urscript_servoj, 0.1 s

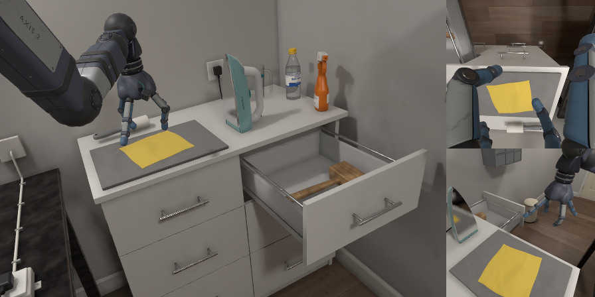R joints 35 27 89 0 -111 -80, 375 -261 1024, 6 -4 -100, 70 71 1, 78, tips 0 -52 147, 112 0 132, 0 42 147, -112 0 132. Torso joints 630. Base. Camera -481 -103 1359, 81 -36 -46, -45 -89 -11
servoj([0.6088, 0.4684, 1.5468, -0.0009, -1.9457, -1.3983])
rq_move(122)
set_thumb([0.000, -0.052, 0.147])
set_index([0.112, 0.000, 0.132])
set_middle([0.000, 0.042, 0.147])
set_ring([-0.112, 0.000, 0.132])
set_torso([0.630])
set_base([0.000, 0.000, 0.0000])

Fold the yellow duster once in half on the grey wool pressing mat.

servoj([0.6084, 0.4614, 1.5401, 0.0105, -1.9467, -1.3294])
rq_move(153)
set_thumb([0.000, -0.043, 0.147])
set_index([0.115, 0.000, 0.129])
set_middle([0.000, 0.030, 0.147])
set_ring([-0.115, 0.000, 0.129])
